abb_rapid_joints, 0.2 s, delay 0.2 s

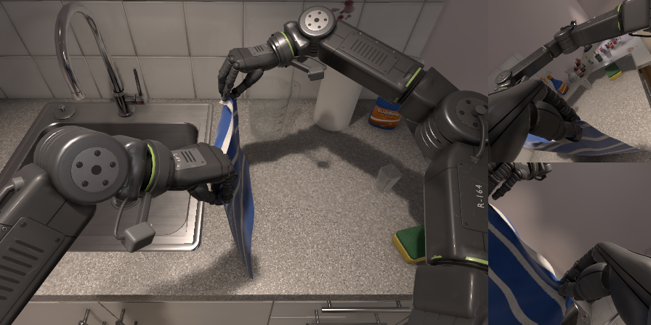R joints -57 118 66 70 165 -64 -68, 574 -302 262, 24 50 -83, 36 75 56, 0, tips 12 34 106, 16 44 106, 3 41 106, -11 38 102, -24 40 92. L joints 108 15 -78 87 132 -61 -31, 407 -134 261, -6 -25 -97, 24 94 -25, 0, tips 11 -32 105, 17 -43 106, 4 -42 105, -10 -38 103, -23 -40 92. Torso joints 668. Camera 209 24 633, 45 -46 -76, -71 -70 1
T_ROB_R: MoveAbsJ [-57.3,117.9,66.5,70.4,164.7,-64.3,-68.1], vmax, fine, tool0;
T_ROB_R: g_MoveTo 0.0;
T_ROB_R: Set_thumb [12.3,33.5,105.6];
T_ROB_R: Set_index [16.1,43.9,105.8];
T_ROB_R: Set_middle [2.5,40.9,106.2];
T_ROB_R: Set_ring [-10.6,38.1,102.0];
T_ROB_R: Set_little [-23.7,40.1,91.8];
T_ROB_L: MoveAbsJ [108.1,14.7,-78.4,86.7,132.1,-60.8,-31.2], vmax, fine, tool0;
T_ROB_L: g_MoveTo 0.0;
T_ROB_L: Set_thumb [11.1,-32.3,105.3];
T_ROB_L: Set_index [17.1,-42.9,105.7];
T_ROB_L: Set_middle [3.9,-42.3,105.5];
T_ROB_L: Set_ring [-10.2,-38.3,102.6];
T_ROB_L: Set_little [-23.4,-39.7,91.9];
Set_torso [667.9];

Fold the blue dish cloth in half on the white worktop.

T_ROB_R: MoveAbsJ [-57.6,121.7,70.3,64.5,164.7,-67.8,-65.5], vmax, fine, tool0;
T_ROB_R: Set_thumb [14.7,56.6,96.0];
T_ROB_R: Set_index [16.9,30.5,100.3];
T_ROB_R: Set_middle [3.8,34.3,102.8];
T_ROB_R: Set_ring [-10.5,38.2,101.6];
T_ROB_R: Set_little [-23.5,40.4,91.8];
T_ROB_L: MoveAbsJ [110.6,13.7,-76.2,81.1,134.8,-65.5,-32.2], vmax, fine, tool0;
T_ROB_L: Set_thumb [14.8,-55.0,95.9];
T_ROB_L: Set_index [16.4,-28.9,99.1];
T_ROB_L: Set_middle [4.2,-37.4,103.2];
T_ROB_L: Set_ring [-10.2,-38.7,102.5];
T_ROB_L: Set_little [-23.3,-40.2,91.9];
